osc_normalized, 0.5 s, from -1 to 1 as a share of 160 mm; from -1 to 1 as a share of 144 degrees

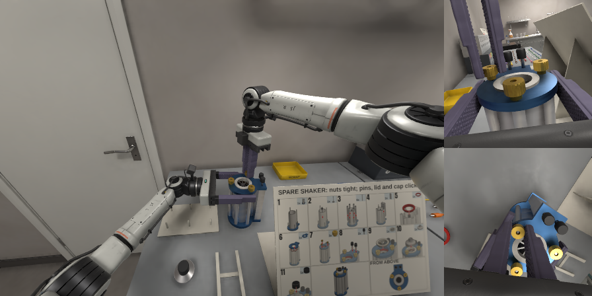R 591 -116 199, 0 0 -100, -93 -37 0, 20. L 555 -115 164, -3 -100 0, -100 3 0, 100. Base. Camera 161 -4 538, 87 -4 -48, -4 -100 0

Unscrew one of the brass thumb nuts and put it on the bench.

[0.000, 0.000, 0.001, 0.001, -0.005, 0.415, 0.84, 0.000, 0.000, 0.000, 0.000, 0.000, 0.000, -0.41, 0.000, 0.000, 0.000]
